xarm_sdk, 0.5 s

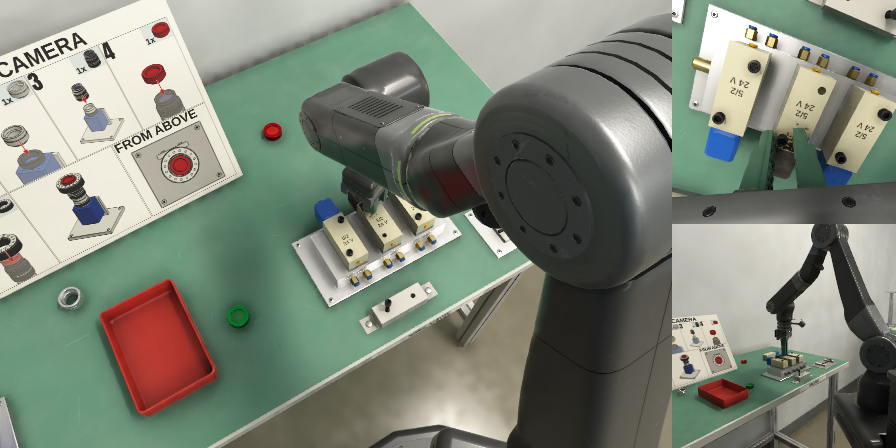R 436 286 908, 0 0 -100, -94 35 0, 16. Base. Camera 25 233 1594, 46 12 -88, 25 -97 -1
arm.set_servo_cartesian([436.1, 285.7, 907.7, -179.9, 0.3, -110.3])
arm.set_gripper_position(120)
base.move(0.0, 0.0, 0.0)

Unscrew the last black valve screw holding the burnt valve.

arm.set_servo_cartesian([437.4, 285.3, 908.0, -179.9, 0.1, -89.5])
arm.set_gripper_position(0)
base.move(-0.1, 0.0, 0.0)
